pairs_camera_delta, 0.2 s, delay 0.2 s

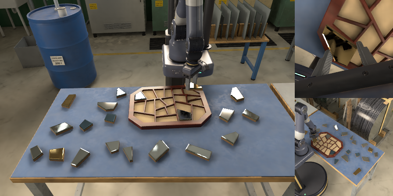R 226 -69 1101, 6 78 62, -65 50 -57, 56. Base. Camera 722, -5 -78 -63

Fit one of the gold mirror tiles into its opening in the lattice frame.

position x=-7 y=+5 z=+19 rotation rx=+0.4 ry=+2.2 rz=+2.0 grip=-9 | base forward=+0 left=+0 turn_left=+0.0
